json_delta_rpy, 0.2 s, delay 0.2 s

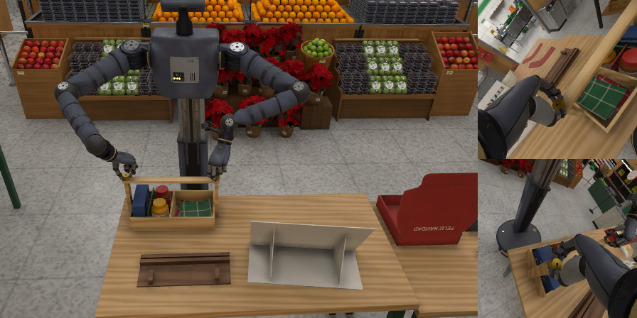R 453 -223 220, 0 0 -100, -68 73 0, 19, tips 16 29 124, 24 61 125, 5 63 125, -10 40 59, -21 40 53. L 447 143 219, 0 1 -100, -92 38 1, 18, tips 17 -30 124, 24 -62 124, 6 -65 125, -9 -40 58, -21 -40 53. Base. Camera 1832 193 1231, -83 3 -56, 1 100 2

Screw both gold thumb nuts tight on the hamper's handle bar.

{"right": {"position": {"x": -0.2, "y": 0.8, "z": 0.0}, "rotation": {"roll": -0.2, "pitch": 0.3, "yaw": -13.3}, "grip": 0.05, "thumb": {"thumb_x": 0.8, "thumb_y": 0.8, "thumb_z": 0.0}, "index": {"index_x": -0.2, "index_y": 1.2, "index_z": 0.0}, "middle": {"middle_x": 0.0, "middle_y": -1.4, "middle_z": 0.2}}, "left": {"position": {"x": 0.0, "y": -0.4, "z": 0.2}, "rotation": {"roll": -0.3, "pitch": -0.2, "yaw": -13.4}, "grip": 0.04, "thumb": {"thumb_x": 0.0, "thumb_y": 0.8, "thumb_z": 1.0}, "middle": {"middle_x": 0.1, "middle_y": -1.3, "middle_z": 0.3}, "little": {"little_x": -0.4, "little_y": -0.9, "little_z": -0.8}}}
